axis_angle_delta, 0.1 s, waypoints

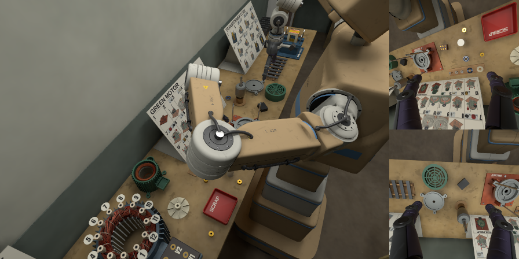R 283 -227 219, 1 0 -100, 0 100 0, 126, tips 0 -72 146, 0 72 146. L 336 255 234, -8 -27 -96, 23 93 -28, 126, tips 0 75 146, 0 -74 147. Base. Camera 99 709 862, 38 -54 -76, -87 -49 -9

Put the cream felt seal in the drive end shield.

right position: 0.0 0.0 0.0; rotation: 0.79 -0.61 0.02 0.2; thumb: 0.0 0.0 0.0; index: 0.0 0.1 0.0
left position: 1.1 2.6 0.7; rotation: 0.79 -0.07 0.61 12.6
base: 0.1 0.0 0.0
